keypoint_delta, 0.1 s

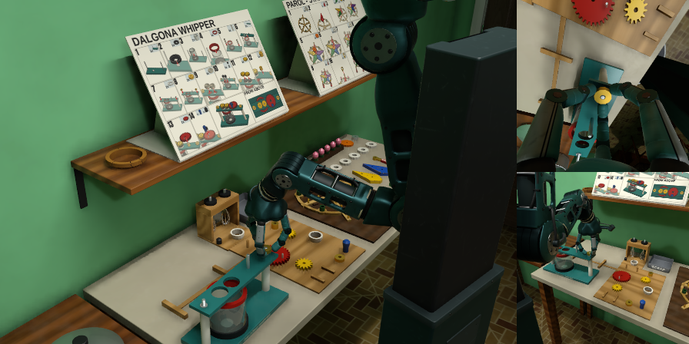R 19 756 1087, 0 100 0, 68 0 -73, 26, tips 0 -21 153, 18 11 153, -19 11 152. Base. Camera 1698, 0 45 89, 100 0 0

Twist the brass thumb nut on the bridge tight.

R500500500512500488489500512t500504500i496498498m503499500 B500500500
